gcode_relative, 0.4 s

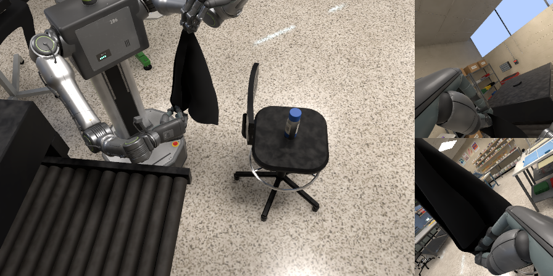R 636 13 1170, -76 58 -29, 62 79 -2, 0, tips 18 46 149, 25 60 150, 5 60 150, -15 57 145, -33 60 130. L 668 93 1541, -20 -62 -76, 11 75 -65, 0, tips 16 -47 149, 25 -60 149, 5 -58 150, -15 -57 145, -33 -60 130. Camera 1396 -335 2145, -48 30 -82, 61 79 -7

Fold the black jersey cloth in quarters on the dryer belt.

T1 G91 G1 X69.6 Y-50.6 Z17.3 A-6.2 B-7.6 C-7.1 S0.0
T2 G91 G1 X6.4 Y-1.3 Z5.2 A2.4 B0.7 C9.3 S0.0
